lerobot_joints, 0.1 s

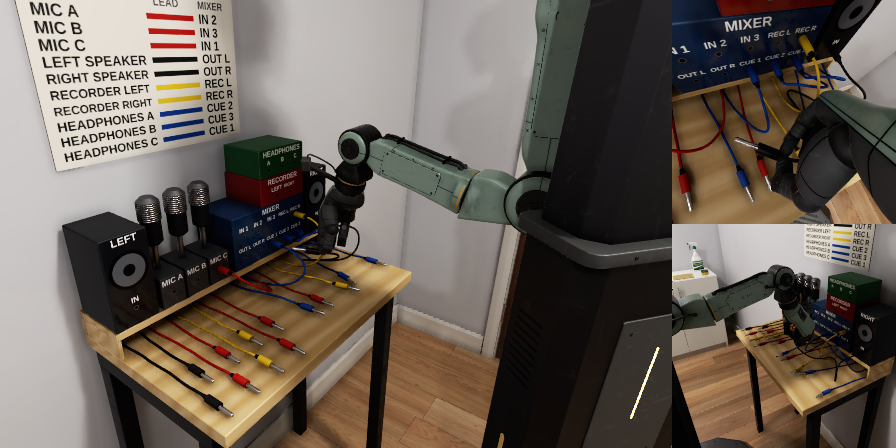R joints -39 -9 112 -3 -87 55, 353 262 104, -37 28 -89, 90 -14 -42, 0, tips 22 45 129, 25 65 131, 8 53 83, -14 50 74. Torso joints 789. Base. Camera -464 469 539, 88 -25 -39, -27 -96 2
{"j1.pos": -39.1, "j2.pos": -9.4, "j3.pos": 112.2, "j4.pos": -2.7, "j5.pos": -86.5, "j6.pos": 54.5, "grip.pos": 0, "thumb_x.pos": 22.1, "thumb_y.pos": 44.9, "thumb_z.pos": 128.5, "index_x.pos": 25.4, "index_y.pos": 64.9, "index_z.pos": 130.7, "middle_x.pos": 8.2, "middle_y.pos": 52.7, "middle_z.pos": 82.9, "ring_x.pos": -13.7, "ring_y.pos": 49.8, "ring_z.pos": 73.7, "t1.pos": 789.4, "forward.pos": 0.0, "left.pos": 0.0, "turn_left.pos": 0.0}

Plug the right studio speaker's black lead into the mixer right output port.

{"j1.pos": -42.8, "j2.pos": -9.0, "j3.pos": 111.3, "j4.pos": -4.4, "j5.pos": -86.6, "j6.pos": 73.5, "grip.pos": 0, "thumb_x.pos": 23.2, "thumb_y.pos": 48.9, "thumb_z.pos": 126.5, "index_x.pos": 26.0, "index_y.pos": 60.8, "index_z.pos": 128.6, "middle_x.pos": 8.2, "middle_y.pos": 52.7, "middle_z.pos": 83.0, "ring_x.pos": -13.6, "ring_y.pos": 49.8, "ring_z.pos": 73.7, "t1.pos": 789.4, "forward.pos": 0.0, "left.pos": 0.0, "turn_left.pos": 0.0}
